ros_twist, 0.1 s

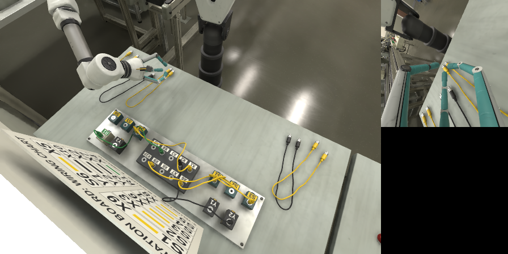R 291 -128 70, -76 21 -62, 59 -16 -79, 21, tips 0 -22 199, 13 8 200, -12 7 199. Base. Camera 772 260 688, -40 -22 -89, -45 89 -2

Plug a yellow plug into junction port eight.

twist: {linear: {x: 0.000, y: 0.016, z: 0.002}, angular: {x: 0.00, y: 0.00, z: 0.00}}
gripper: {position: 0.021}
thumb: {thumb_x: 0.000, thumb_y: 0.000, thumb_z: 0.000}
index: {index_x: 0.000, index_y: 0.000, index_z: 0.000}
middle: {middle_x: 0.000, middle_y: 0.000, middle_z: 0.000}
cmd_vel: {linear: {x: 0.000, y: 0.009}, angular: {z: 0.00}}
